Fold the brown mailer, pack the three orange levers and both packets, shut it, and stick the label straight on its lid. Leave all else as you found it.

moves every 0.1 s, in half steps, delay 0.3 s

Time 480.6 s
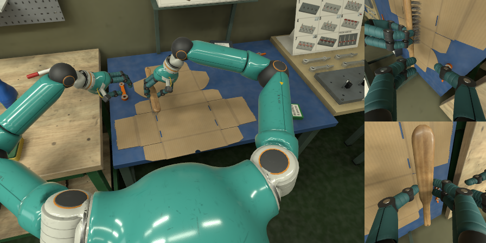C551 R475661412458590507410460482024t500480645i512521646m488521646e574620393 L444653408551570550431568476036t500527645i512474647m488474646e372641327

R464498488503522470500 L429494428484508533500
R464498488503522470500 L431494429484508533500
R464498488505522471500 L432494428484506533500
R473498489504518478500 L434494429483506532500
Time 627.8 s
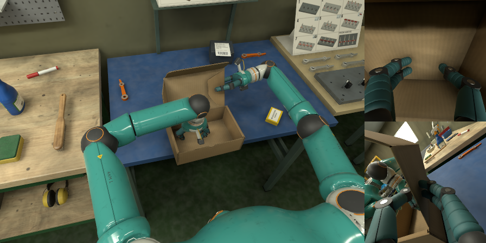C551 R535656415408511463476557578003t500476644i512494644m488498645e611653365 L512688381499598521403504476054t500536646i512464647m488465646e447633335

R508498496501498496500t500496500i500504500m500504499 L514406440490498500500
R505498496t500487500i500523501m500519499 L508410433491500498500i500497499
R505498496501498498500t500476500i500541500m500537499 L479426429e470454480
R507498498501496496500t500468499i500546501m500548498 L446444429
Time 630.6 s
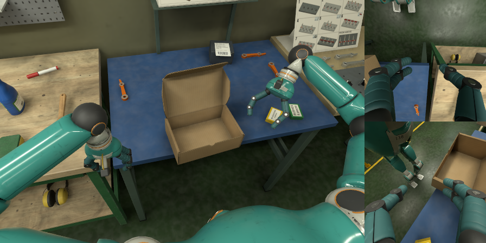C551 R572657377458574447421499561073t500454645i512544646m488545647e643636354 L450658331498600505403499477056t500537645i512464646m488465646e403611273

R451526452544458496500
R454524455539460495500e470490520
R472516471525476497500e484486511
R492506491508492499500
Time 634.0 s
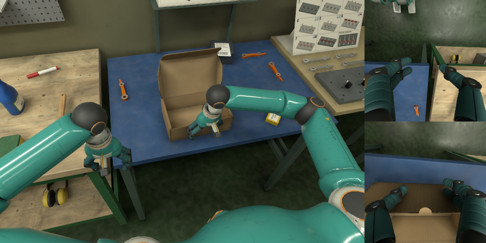C551 R523682383492599515407498464073t500454645i512544646m488545647e601636369 L450658331499600505403500478056t500537645i512464646m488465646e403611273

R515478487
R544460446500502500500
R576458440498504499500e573476493
R597466456494506498500e591476487
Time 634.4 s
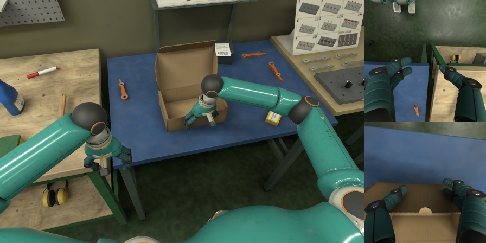C551 R520682393492599515407498464073t500454645i512544646m488545647e599635369 L450658332499600505403500477056t500537645i512464646m488465646e403611273

R607470466494506498500
R610474468494506495500
R610472468494506495500
R610472468492506497500
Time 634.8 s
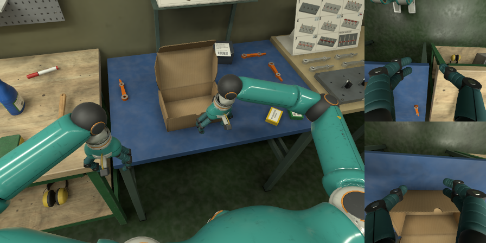C551 R537673382492599514406497467073t500454645i512544646m488545647e617631367 L450658331499600505403500477056t500537645i512464646m488465646e403611273

R609472470494506498500
R610474468495506496500
R610472468494506495500
R609472470494506495500
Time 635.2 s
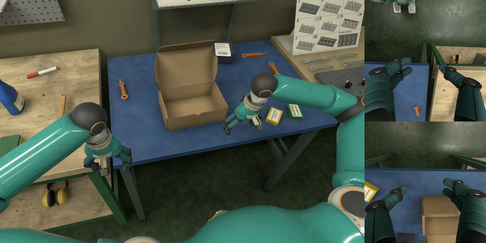C551 R560667375495599510404498471073t500454645i512544646m488545647e638626358 L450658331499600505403500478056t500537645i512464646m488465646e403611273

R609472470494506495500
R599474470494506498500
R562484482
R522494494498500499500
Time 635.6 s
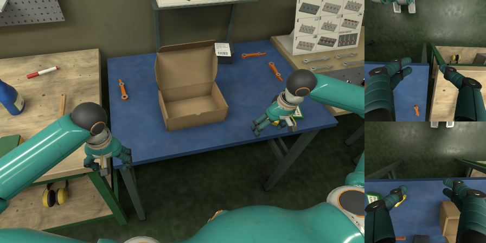C551 R581662370497600508403499475073t500454645i512544646m488545647e653620345 L450658332499600505403500478056t500537645i512464646m488465646e403611273

hold
hold
hold
R501500498
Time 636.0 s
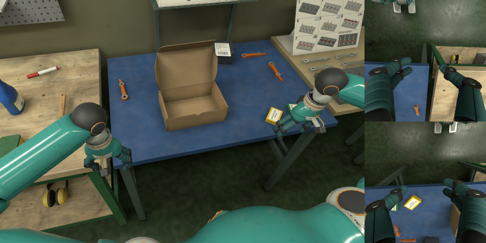C551 R595658366498600505403499477073t500454645i512544646m488545647e662614331 L450658331499600505403500477056t500537645i512464646m488465646e403611273

R501504528498512499500t500492500i500509500m500508500
R500512578497530500500t500489500i500512500m500511500e473522545
R498520617497544500500i500511500e461530561
R499520626497548500500t500494500m500506500
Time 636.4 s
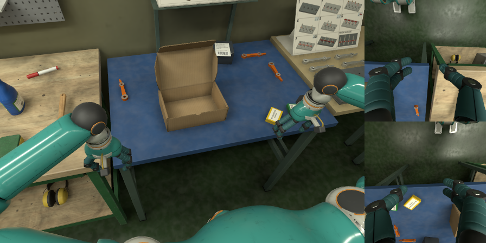C551 R595658366498600505403499477073t500454645i512544646m488545647e662614332 L450658331499600505403500477056t500537645i512464646m488465646e403611273

R501522627497548500500
R505522625497550500500
R522540603497552500500
R549564568500554500500
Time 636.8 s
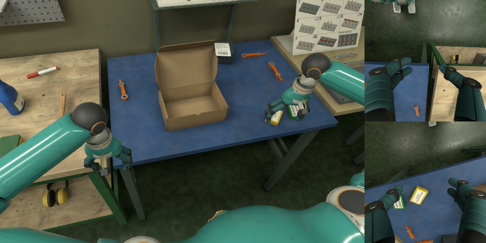C551 R595662390499600502400499509095t500443645i512555647m488555647e652622347 L450658332499600505403500478056t500537645i512464646m488465646e403611273

R553562533500542500500
R531532512501522498500
hold
hold
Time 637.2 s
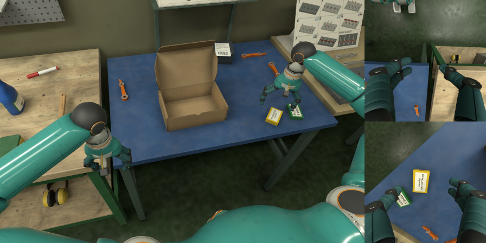C551 R601672409500600499411500545096t500443646i512556646m488556647e648627351 L450658332499600505403500478056t500537645i512464646m488465646e403611273

hold
R503526502500504500500t500507500i500491500m500492500
R502552504499506502500i500489500m500489500
R500562503499504502500i500495500
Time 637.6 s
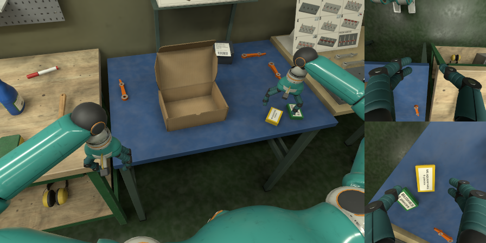C551 R603674409500600500413500550096t500443646i512556646m488556647e648627351 L450658332499600505403500477056t500537645i512464646m488465646e403611273

R500554503t500507500i500495500m500496500
R500542500t500499500
R500530500t500508501i500490500m500493500
R500516500t500501500i500498500m500498500
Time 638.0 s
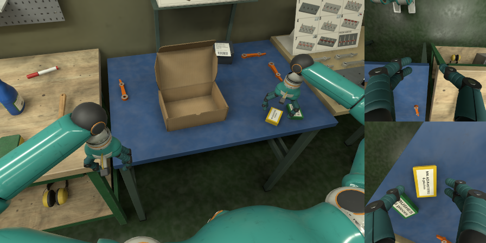C551 R604683410500600499415500553081t500449646i512547646m488547647e648631350 L450658332499600505403500477056t500537645i512464646m488465646e403611273

Rt500504500
Rt500507499i500496500m500494500
Rt500511499i500492499m500491499
Rt500512499i500488499m500489499
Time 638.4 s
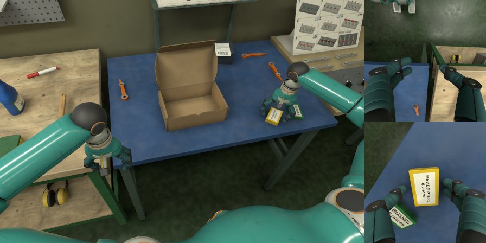C551 R603689410499600500415499553072t500453646i512542647m488544647e649633350 L450658331499600505403500477056t500537645i512464646m488465646e403611273

R501500498t500521496i500481497m500481497
R500498500t500527493i500477495m500477495
Rt500524493i500479496m500479496
Rt500525493i500478495m500479496
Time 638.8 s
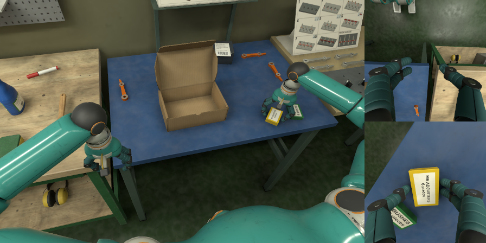C551 R604690410499600500415500553055t500463645i512534646m488536646e649634350 L450658331499600505403500477056t500537645i512464646m488465646e403611273

Rt500526492
hold
hold
hold
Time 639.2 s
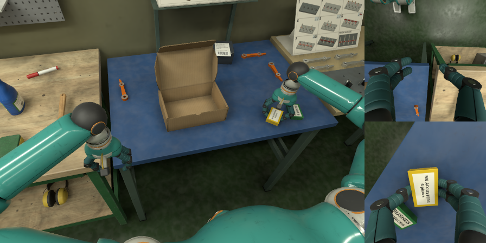C551 R604689410499600500415500553046t500467644i512530646m488530646e649633350 L450658332499600505403500478056t500537645i512464646m488465646e403611273

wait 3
R500494500
R500470500
R500444500e501472498
R501430498
R501434498
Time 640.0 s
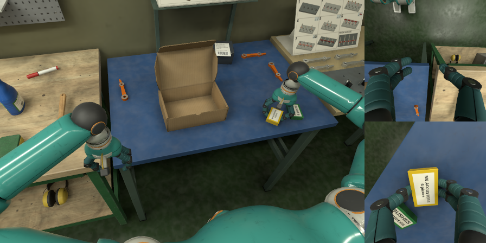C551 R603688410499600500415500553046t500467644i512530646m488531646e649633350 L450658332499600505403500477056t500537645i512464646m488465646e403611273

R500458500
hold
hold
hold
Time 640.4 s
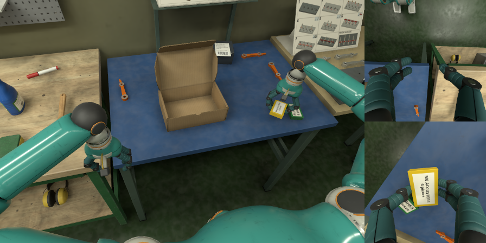C551 R604675410499600500415499553046t500467644i512530646m488531646e648627351 L450658331499600505403500477056t500537645i512464646m488465646e403612273

R465470503501486498500
R428442505501470498500
R404442507500462500500
R398464505500464500500e429488544
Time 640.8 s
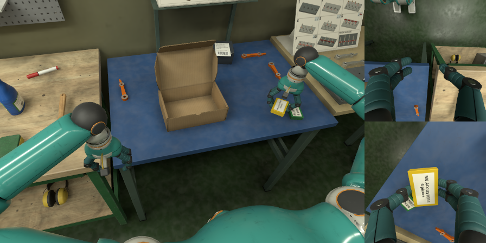C551 R601672410500600500413500549046t500467644i512530646m488530646e646627352 L450658332499600505403500478056t500537645i512464646m488465646e403612273

R392478506500464500500e429478536
R392482506500464500500e422478536
R389488500500464500500e419490533
R388486495502462501500e418482528
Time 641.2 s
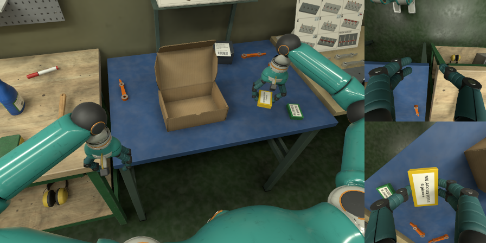C551 R582663411500600500404500527046t500467644i512530646m488530646e636625359 L450657332499600505403500477056t500537645i512464646m488465646e403611273

R390494486500462500500e421480520
R392496480502464501500e425486516
R392502480502468501500e418496515
R393506486500470500500e411498510
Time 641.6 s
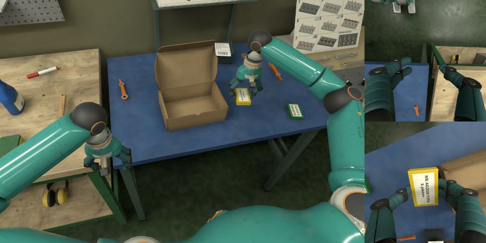C551 R556661410500600500400500496046t500467644i512530646m488530646e614620367 L450658332499600505403500477056t500537645i512464646m488465646e403611273

R401522507500480500500
R416540527502490501500m500479494
R450572529
R480594523
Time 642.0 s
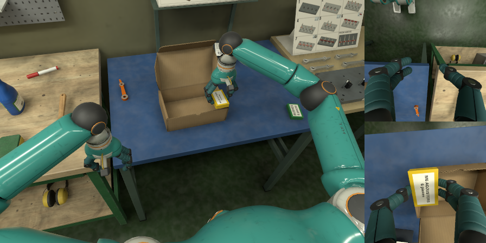C551 R533663408500600500403500475046t500467644i512530646m488530646e595620369 L450658331499600505403500478056t500537645i512464646m488465646e403611273

R497588513
R501566506
R500546500500500500500
R500534500
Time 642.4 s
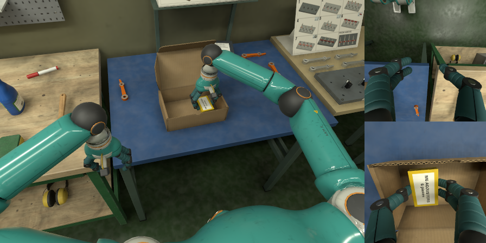C551 R526678413500600500403500474046t500467644i512530646m488530646e587626369 L450658332499600505403500478056t500537645i512464646m488465646e403611273

R502518501
hold
hold
Rt500519495i500484496m500484496
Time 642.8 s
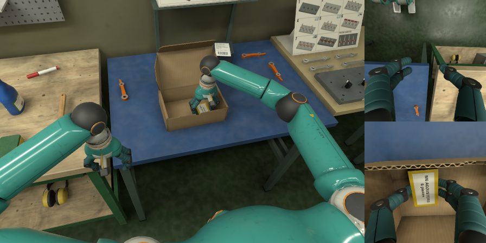C551 R526687413500600500403500474046t500467644i512530646m488530646e587633369 L450658332499600505403500478056t500537645i512464646m488465646e403611273

Rt500507499i500494499m500494499
Rt500499500i500501500m500501500
Rt500498500i500502500m500502500
Rt500497500i500503500m500503500
Rt500497500i500504500m500504500
Rt500487500i500513500m500513500
Rt500480500i500521500m500520500
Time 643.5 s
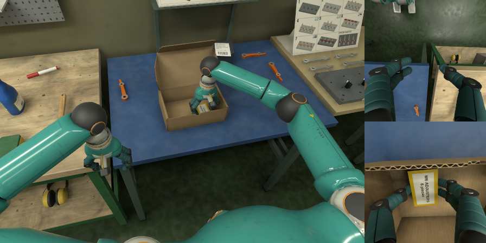C551 R526687413500600500403500474051t500464645i512532646m488532646e587633369 L450658332499600505403500477056t500537645i512464646m488465646e403611273

Ri500521500m500520500
Rt500489500i500514500
hold
hold
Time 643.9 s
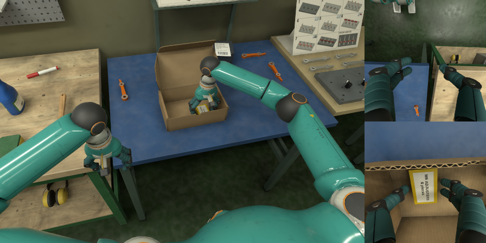C551 R526687413500600500403500474071t500454645i512542647m488543647e587632369 L450658332499600505403500477056t500537645i512464646m488465646e403611273

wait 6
R500498500
hold
R500490500
R501450498e500468500
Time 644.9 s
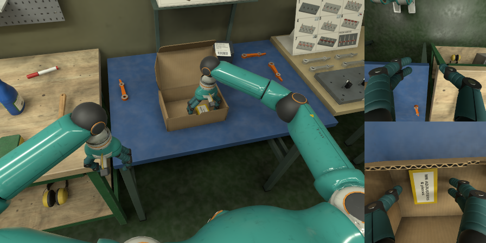C551 R526687413500600500403500474095t500443645i512556647m488556647e587632369 L450658332499600505403500478056t500537645i512464646m488465646e403611273

R502404494e501444498
R513386483e513440500
R531398473e537450498
R565430474500502500500
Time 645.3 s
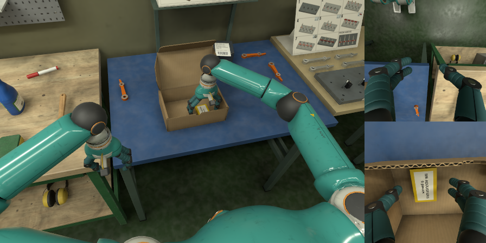C551 R527680413500600500403500474095t500443645i512556647m488556646e587626369 L450658332499600505403500477056t500537645i512464646m488465646e403611273

R597466482500504500500
R616492501497508500500
R617498519497510500500
R616502523498510499500
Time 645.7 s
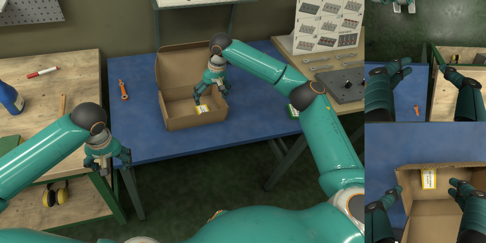C551 R533662408500600501403500475095t500443645i512556647m488556646e596619369 L450658331499600505403500478056t500537645i512464646m488465646e403611273

R617504522498510499500e580496478
R619506519500510500500
R619508513500512500500
R618510507500512500500
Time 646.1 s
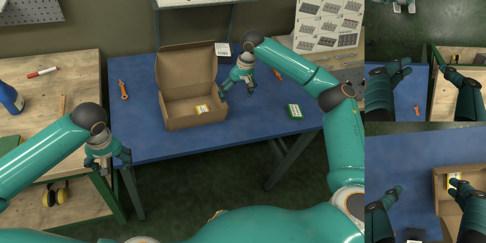C551 R561661411500600500402500482095t500443645i512556647m488556646e621620365 L450658332499600505403500478056t500537645i512464646m488465646e403611273

R618510507498510499500
R620508509498510499500
R620510509500510500500e556494463
R618516507501510498500e552494462
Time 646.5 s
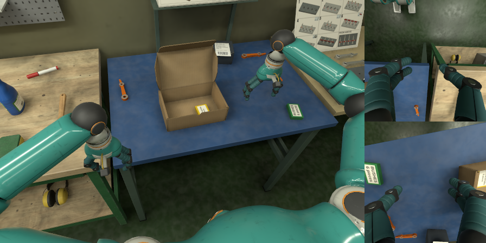C551 R584662414499600500401499489095t500443645i512556647m488556646e633620360 L450658332499600505403500477056t500537645i512464646m488465646e403611273

R615522508501512498500e545498464 Le500498500
R605540508500512500500e537506468
R591558507500510500500
R553548503498506499500
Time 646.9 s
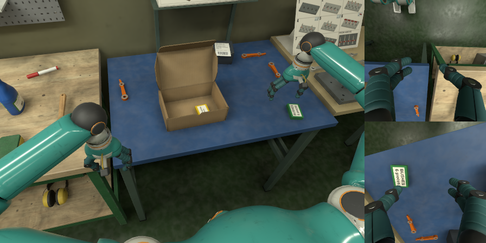C551 R609665416500600500400500497095t500443645i512556647m488556646e646620351 L450658331499600505403500478056t500537645i512464646m488465646e403612273

R517514501
hold
hold
R500528500t500509500i500496500m500495500
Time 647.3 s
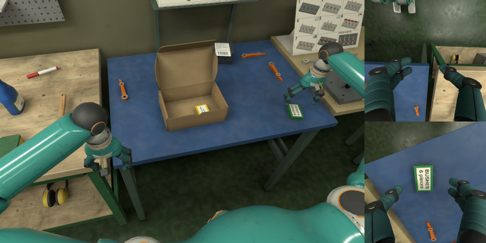C551 R628674417499600500400499504095t500443645i512556647m488556646e652622346 L450658332499600505403500478056t500537645i512464646m488465646e403611273

R500554500i500489500m500489500
R500562500i500489500m500489500
R500554500t500501500i500495500m500495500
R498544499i500496500m500497500
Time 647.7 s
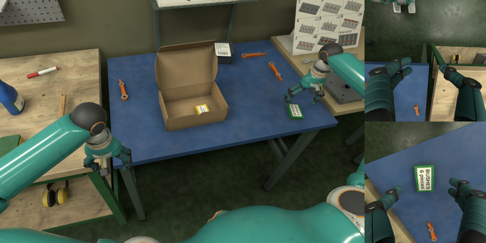C551 R628678417500600500400500504090t500447645i512554647m488554646e652624346 L450658331499600505403500477056t500537645i512464646m488465646e403611273

R498530499t500499500i500498500
R500514500t500502500
Rt500501500
R502504501500502500500t500506500i500495500m500495500
